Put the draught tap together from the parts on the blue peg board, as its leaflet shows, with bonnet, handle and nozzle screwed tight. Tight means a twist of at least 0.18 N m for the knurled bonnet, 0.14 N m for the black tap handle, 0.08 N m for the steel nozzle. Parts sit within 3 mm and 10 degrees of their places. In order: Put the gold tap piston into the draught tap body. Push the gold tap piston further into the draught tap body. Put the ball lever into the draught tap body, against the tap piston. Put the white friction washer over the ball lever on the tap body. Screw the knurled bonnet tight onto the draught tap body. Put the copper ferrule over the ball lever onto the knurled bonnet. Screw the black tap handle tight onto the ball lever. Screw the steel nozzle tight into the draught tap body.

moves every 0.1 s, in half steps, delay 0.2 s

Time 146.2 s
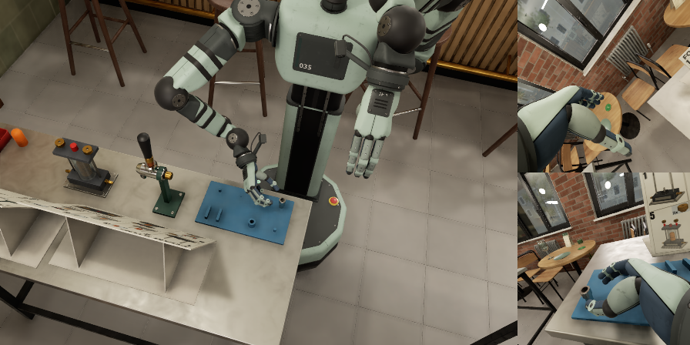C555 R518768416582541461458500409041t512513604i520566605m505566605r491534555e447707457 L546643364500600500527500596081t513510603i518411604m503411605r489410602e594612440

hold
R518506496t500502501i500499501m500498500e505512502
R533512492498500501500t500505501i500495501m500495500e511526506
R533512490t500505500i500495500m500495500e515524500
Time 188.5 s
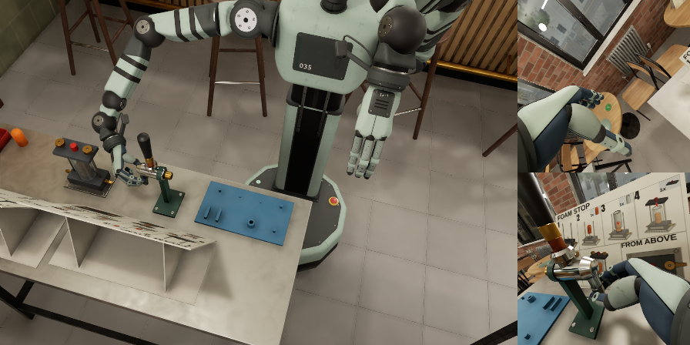C555 R425755420587541471468501405013t513526604i520553606m505552605r492535547e427696507 L546643363500600500526500596081t513510603i518411604m503411605r489410602e594612440

R501496502497502503500t500508498i499493498m500496499
R499496503497504503500t500501500i500499500m500499500
R499496503496506502500t500499500i500501500m500501500
R502496504496510502500
R504498505497526503500t500500499i500500499m500501499
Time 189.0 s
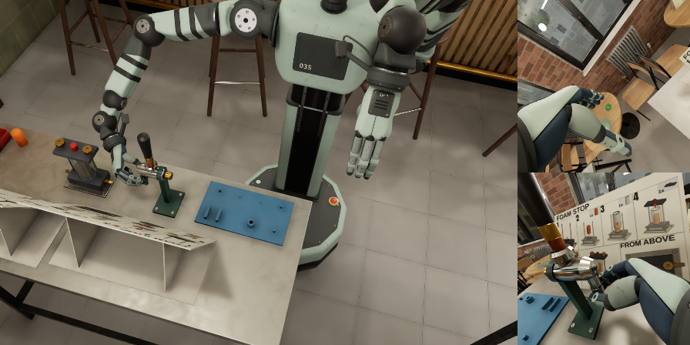C555 R425755420586541469466500406016t513525605i520554606m505553606r492535547e427696508 L546643363500600500527500596081t513510603i518411604m503411605r489410602e594612440

R506498504499548503500t500499499i500500499
R511498506498568501500t500496500i499503500m500504500
R514496507496580502500t500496500i499504500
R514496507498588501500m500503500r500500501
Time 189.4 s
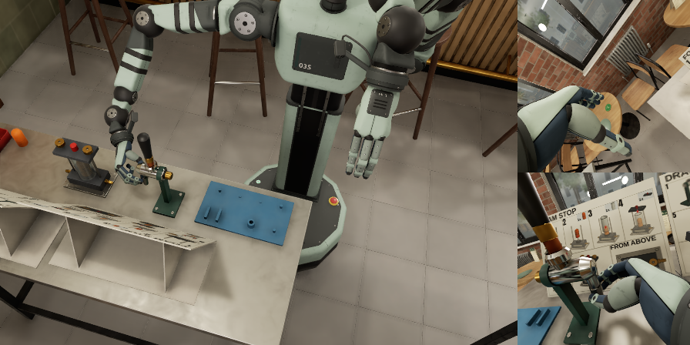C555 R425755421575542448443500418019t513523604i520556606m505554605r492535547e427692513 L545643364500600500527500596081t513510603i518411604m503411605r489410602e594612439

R513496505498590501500t500499500i500501500r500499504
R512498503498588501500i501499500r500499504
R512500501500584500500r500499505e521600484
R511500500500576500500r500499505
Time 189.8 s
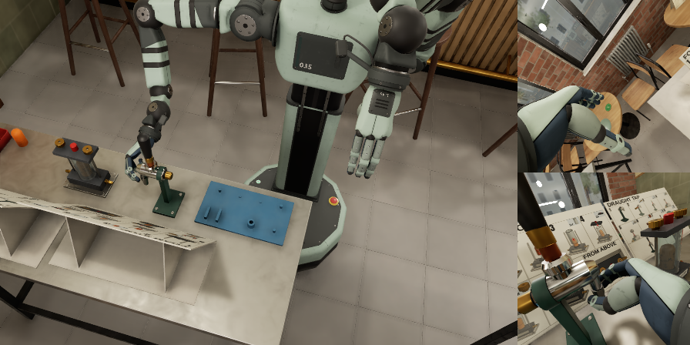C555 R426754421528541413405498468025t513520604i519559606m505558605r492535549e427688517 L546643364500600500527500596081t513510603i518411604m503411605r489410602e594612439

R511504504502558499500
R511502500500536500500
R512498492498524501500e554590483
R510496493498522501500e580608504
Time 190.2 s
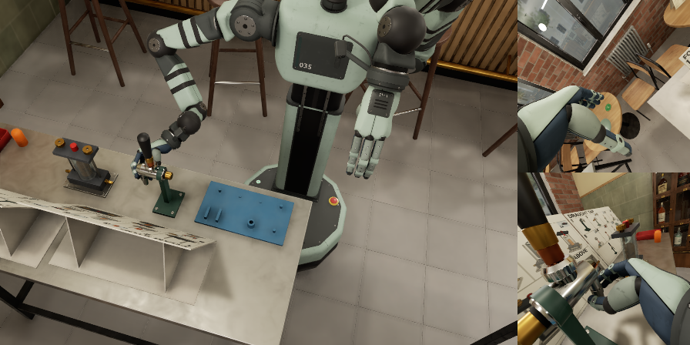C555 R426755421485542410401499516025t513520604i520558606m505558605r492534555e433710512 L546643364500600500527500596081t513510603i518411604m503411605r489410602e594612439

R503500503501524502500e600610512
R499500507501518502500e573570507
hold
hold
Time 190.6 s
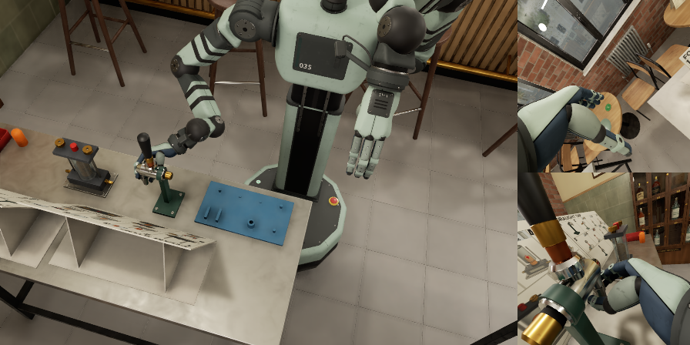C555 R426755420471542414405499532025t513520604i520558606m505558605r492534555e449731511 L546643364500600500527500596081t513510603i518411604m503411605r489410602e594612439

hold
hold
hold
R503498503500498500500t500502500i500495499m500497500
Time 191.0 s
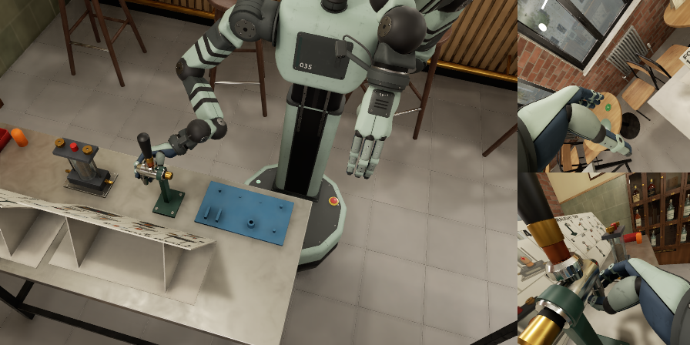C555 R426755421469542414406499533025t513520604i520558606m505558605r492534555e452734511 L546643364500600500527500596081t513510603i518411604m503411605r489410602e594612439

R504498505500496500500t500504500i500493499m500495500
Ri500494500
Rt500504500i500501500m500495500
Rt500499500i499501500m500495500
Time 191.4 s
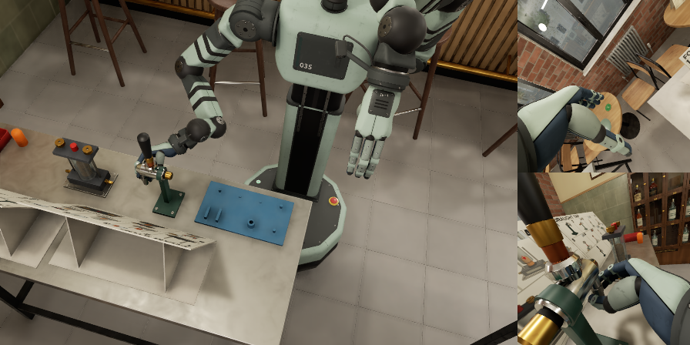C555 R426755421471542414405499532019t513523604i520554605m505554605r492534555e451733512 L546643364500600500527500596081t513510603i518411604m503411605r489410602e594612439

R503496501501496502500m500497500
R498496501499478503500t500506499i499494499m500498499
R496496502498456501500t501512497i499492498m500496497r500500498e403376543
R493496503500440500500t500510497
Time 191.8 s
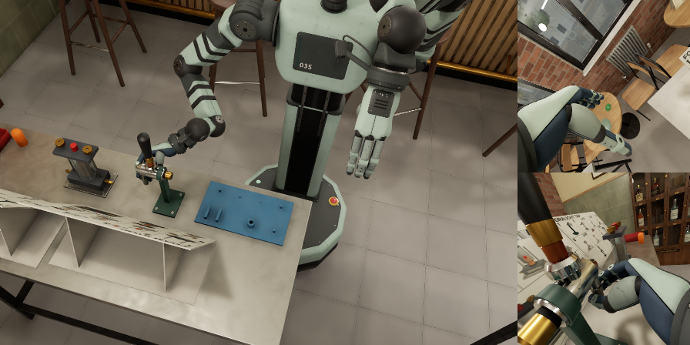C555 R426755421473542413404499529018t513523604i520555606m505552606r492534555e451732513 L546643363500600500527500596081t513510603i518411604m503411605r489410602e594612439

R495498502500432500500t501511497i499493498m500495497r500500497
R496498500500424500500t501513496m500495498e443350490
R495496498502414499500t501515496i499493498r500500498
R490496498502412499500t500514496i499490497m500494498r500500498
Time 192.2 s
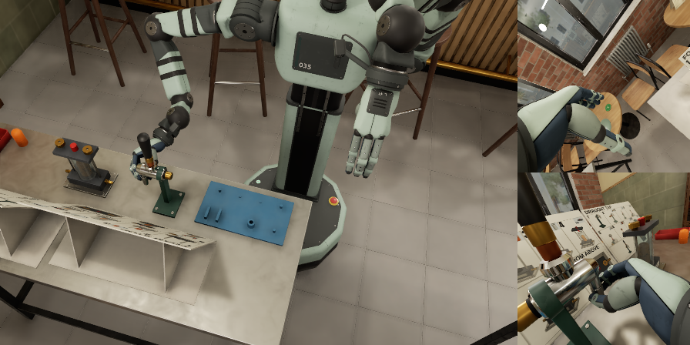C555 R426755421514541410401497484014t513525604i520553605m505551604r492534552e432703520 L545643364500600500527500596081t513510603i518411604m503411605r489410602e594612439

R491496495502412499500m500493498r500500498
R491496495502418499500t500515495r500500498e499520478
R494496496500432500500r500500498e500532471
R497496497498452501500
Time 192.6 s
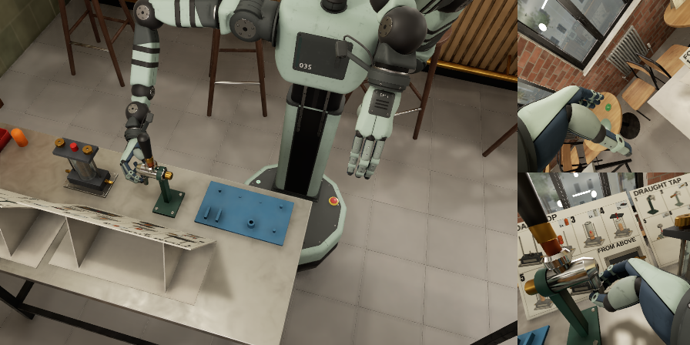C555 R425755420565542437431499428014t513525604i520553605m505551605r492534550e427688517 L546643363500600500526500596081t513510603i518411604m503411605r489410602e594612439

R500496500498476501500
Rr500501499
hold
hold
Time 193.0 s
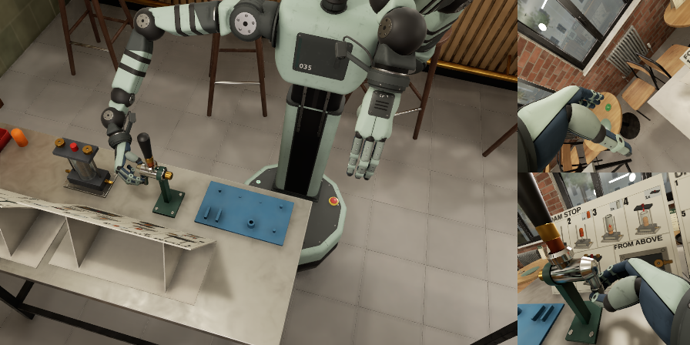C555 R425755420581542458454500411014t513526604i520553606m505551605r492534548e427693512 L546644363500600500526500596081t513510603i518411604m503411605r489410602e594612439

R503498503500500500500
Rt501514495i498489496r499501499
hold
hold
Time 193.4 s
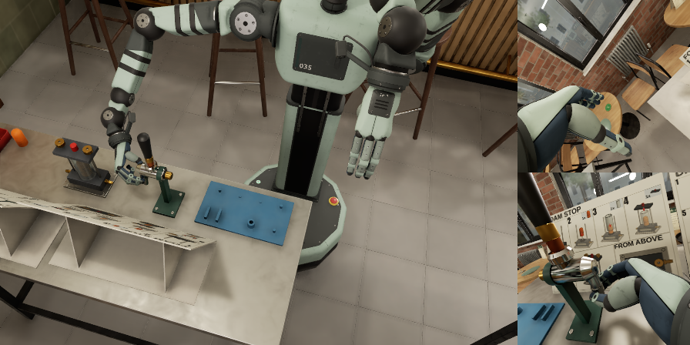C555 R425755420581542459454500411013t513526604i520553606m505552605r492535548e427693512 L546643363500600500526500596081t513510603i518411604m503411605r489410602e594612440

R502496504496502502500t501509497i499493498m500495498
R502496504496506502500t500502500i500498500m500499500
R501496502496506502500t500499500i500501500m500501500
R501496502499510503500
R505496502499526503500t500499499m500500499
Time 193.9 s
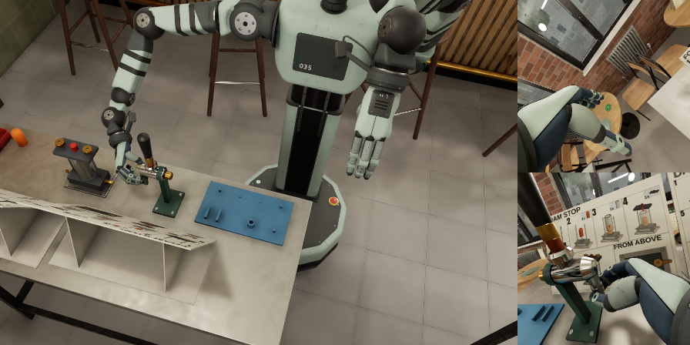C555 R425755421580541457453500412015t513526604i521554606m505552606r491536547e427693512 L546644363500600500527500596081t513510603i518411604m503411605r489410602e594612440

R508496503498544501500t500499500i500500499m500500499
R511496506497564499500t500497500i500503500m500503500
R514496507498580501500m500503500
R516496506498586501500
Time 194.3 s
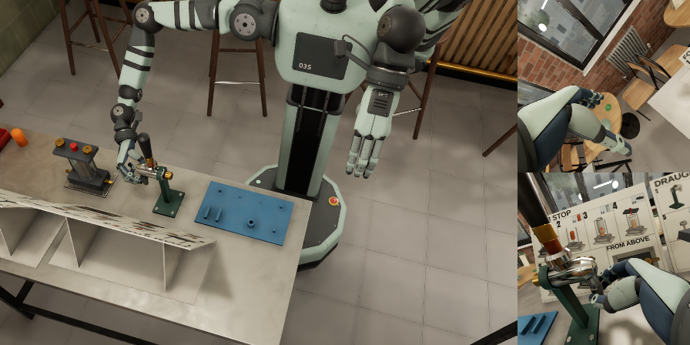C555 R425755421571542443437499422018t513524604i521555606m505554605r491536547e427689515 L546643364500600500527500596081t513510603i518411604m503411605r489410602e594612439

R513496505498588501500m500502500r501499502
R512498503498584501500r501499504e518594487
R513500501498578501500r500499504
R512502501500566500500r500499505
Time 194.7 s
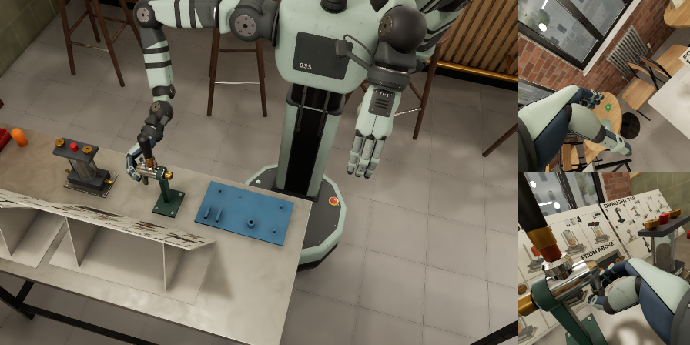C555 R426754421525541412404498472024t513521604i521558606m505557605r491535547e427690516 L546643364500600500527500596081t513510603i518411604m503411605r489410602e594612439

R515500495499548498500i499499500r500499505e566634466
R512500492500534500500e590634491
R506500499500530500500e619634506
R499500507501522502500i500500499e596592505
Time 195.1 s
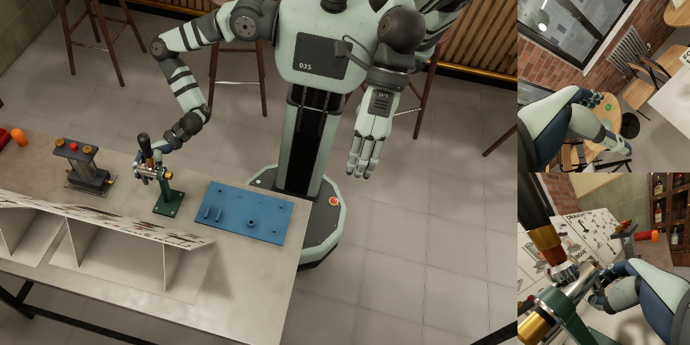C555 R427754420483541410402499519024t513521604i520558606m505558606r492534553e437717511 L546643363500600500527500596081t513510603i518411604m503411605r489410602e594612439

R499500507
R499498503499504503500
hold
hold
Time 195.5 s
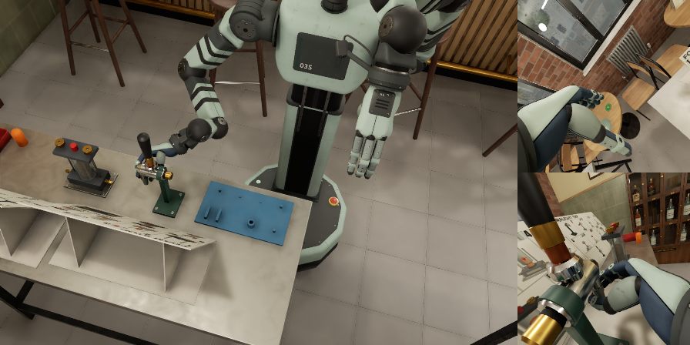C555 R427755421470542414406499533024t513521604i520558605m505558606r492533555e454735512 L546643364500600500526500596081t513510603i518411604m503411605r489410602e594612439

R503498501
hold
hold
R504500500
